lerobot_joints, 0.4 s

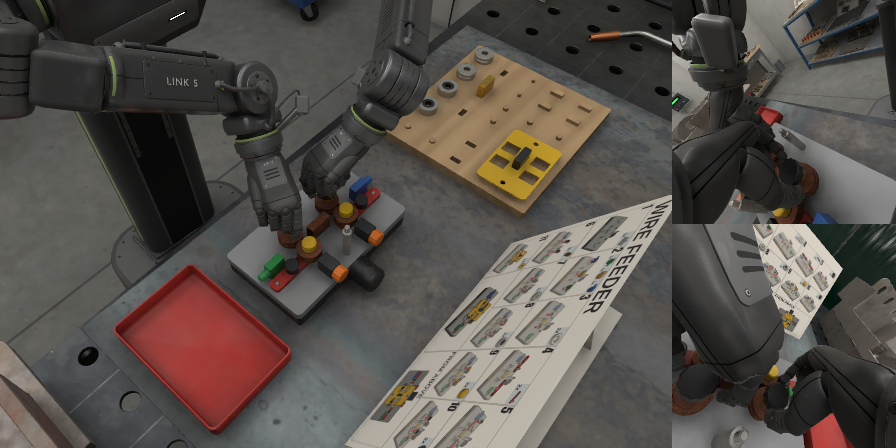R joints 115 16 -124 110 68 -73 121, 514 -53 105, 1 0 -100, 93 -38 1, 23, tips 12 15 104, 13 64 105, 6 37 62, -8 34 55, -18 33 50. L joints 92 30 -99 84 126 -62 -65, 507 32 106, 0 -1 -100, 31 95 -1, 23, tips 12 -15 104, 12 -64 105, 6 -37 62, -8 -34 55, -18 -33 49. Torso joints 707. Base. Camera 905 -339 778, -41 40 -82, 70 71 0
{"right_j1.pos": 114.9, "right_j2.pos": 16.4, "right_j3.pos": -124.5, "right_j4.pos": 110.0, "right_j5.pos": 67.8, "right_j6.pos": -72.5, "right_j7.pos": 120.6, "right_grip.pos": 29, "right_thumb_x.pos": 12.2, "right_thumb_y.pos": 14.8, "right_thumb_z.pos": 104.0, "right_index_x.pos": 13.0, "right_index_y.pos": 64.2, "right_index_z.pos": 105.1, "right_middle_x.pos": 5.7, "right_middle_y.pos": 37.0, "right_middle_z.pos": 62.1, "right_ring_x.pos": -8.1, "right_ring_y.pos": 33.6, "right_ring_z.pos": 55.3, "right_little_x.pos": -18.2, "right_little_y.pos": 32.9, "right_little_z.pos": 50.1, "left_j1.pos": 91.8, "left_j2.pos": 29.7, "left_j3.pos": -98.8, "left_j4.pos": 83.7, "left_j5.pos": 125.9, "left_j6.pos": -62.5, "left_j7.pos": -64.7, "left_grip.pos": 29, "left_thumb_x.pos": 12.5, "left_thumb_y.pos": -14.6, "left_thumb_z.pos": 104.3, "left_index_x.pos": 12.2, "left_index_y.pos": -64.2, "left_index_z.pos": 105.4, "left_middle_x.pos": 5.6, "left_middle_y.pos": -36.9, "left_middle_z.pos": 61.8, "left_ring_x.pos": -8.4, "left_ring_y.pos": -33.7, "left_ring_z.pos": 55.2, "left_little_x.pos": -18.2, "left_little_y.pos": -33.2, "left_little_z.pos": 49.4, "t1.pos": 707.4, "forward.pos": 0.0, "left.pos": 0.0, "turn_left.pos": 0.0}

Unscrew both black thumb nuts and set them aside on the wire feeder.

{"right_j1.pos": 115.0, "right_j2.pos": 16.3, "right_j3.pos": -124.5, "right_j4.pos": 109.9, "right_j5.pos": 68.0, "right_j6.pos": -72.6, "right_j7.pos": 120.4, "right_grip.pos": 22, "right_thumb_x.pos": 12.3, "right_thumb_y.pos": 15.7, "right_thumb_z.pos": 104.0, "right_index_x.pos": 12.2, "right_index_y.pos": 56.5, "right_index_z.pos": 105.2, "right_middle_x.pos": 5.7, "right_middle_y.pos": 37.0, "right_middle_z.pos": 62.1, "right_ring_x.pos": -8.1, "right_ring_y.pos": 33.6, "right_ring_z.pos": 55.3, "right_little_x.pos": -18.0, "right_little_y.pos": 32.9, "right_little_z.pos": 50.3, "left_j1.pos": 91.8, "left_j2.pos": 29.6, "left_j3.pos": -98.9, "left_j4.pos": 83.6, "left_j5.pos": 125.9, "left_j6.pos": -62.4, "left_j7.pos": -64.5, "left_grip.pos": 17, "left_thumb_x.pos": 12.5, "left_thumb_y.pos": -21.8, "left_thumb_z.pos": 104.3, "left_index_x.pos": 12.2, "left_index_y.pos": -58.4, "left_index_z.pos": 105.6, "left_middle_x.pos": 5.6, "left_middle_y.pos": -37.1, "left_middle_z.pos": 61.1, "left_ring_x.pos": -8.4, "left_ring_y.pos": -33.7, "left_ring_z.pos": 55.3, "left_little_x.pos": -17.3, "left_little_y.pos": -33.2, "left_little_z.pos": 50.1, "t1.pos": 707.4, "forward.pos": -0.1, "left.pos": 0.2, "turn_left.pos": 0.0}
